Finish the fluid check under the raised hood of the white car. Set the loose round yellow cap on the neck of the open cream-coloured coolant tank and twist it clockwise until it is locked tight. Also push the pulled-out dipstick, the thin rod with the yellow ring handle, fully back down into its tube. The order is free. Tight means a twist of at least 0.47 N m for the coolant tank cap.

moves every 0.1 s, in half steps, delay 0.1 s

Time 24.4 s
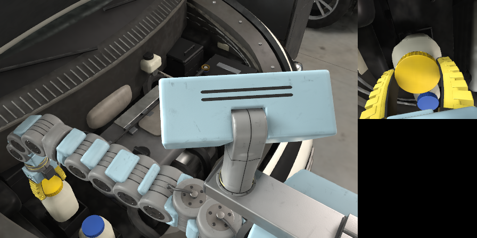C547 R393729385500600500553500585065e445657362

R500520500500498500500
R498528499
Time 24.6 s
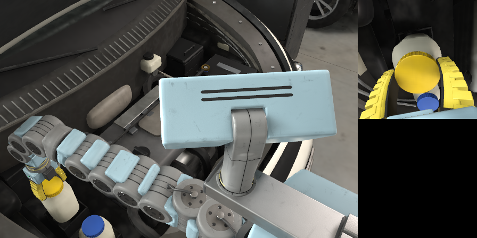C547 R393732385500600500553500585065e445659361

R499532502
R501536503
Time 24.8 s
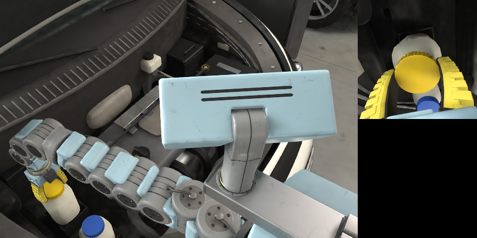C547 R393735385500600500553500585065e444660361

R500542500
R499550497
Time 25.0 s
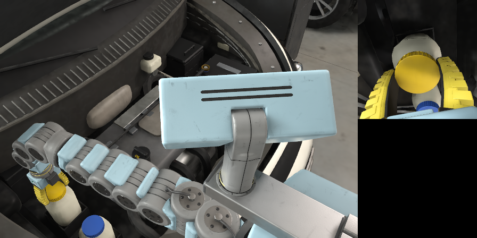C547 R393739386500600500553500585065e444663361

R496552498
R498544499
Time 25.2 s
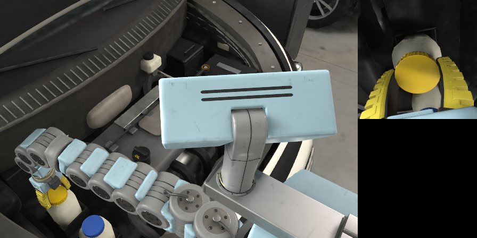C547 R393746385500600499553500585065e443668361

R500532500502504501500
R502514501502526501500
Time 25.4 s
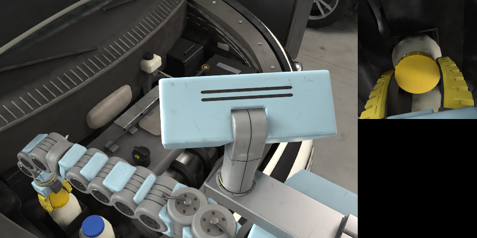C547 R393750385500600500554500584065e443671360

R504504502500552500500
R504504502500576500500
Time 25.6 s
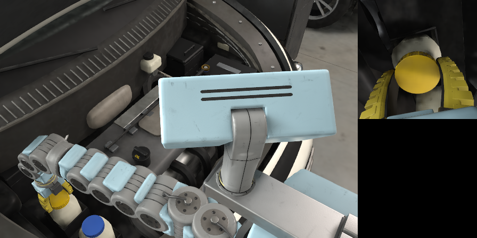C547 R393750385500600500568500573065e443670360

R501504498500592500500
R501506498500598500500
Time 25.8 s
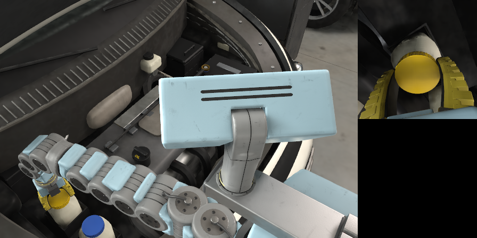C547 R393750386500600500589500545065e443669361

R501506498500598500500
R501506498500598500500
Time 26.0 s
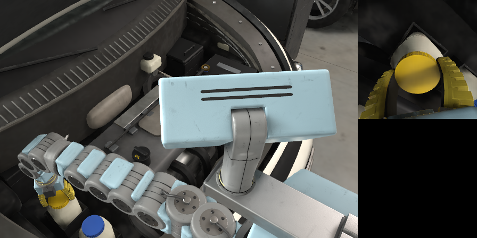C547 R393750386500600500600500510065e441666360

R505506498500598500500
R505506498500598500500
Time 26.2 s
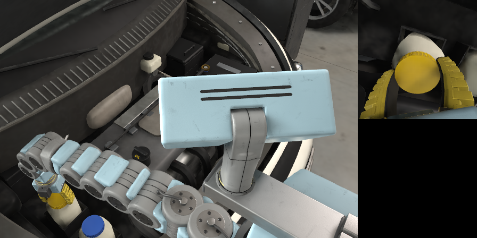C547 R393750386500600500596500473065e440663360

R505506496500598500500
R505506496500598500500
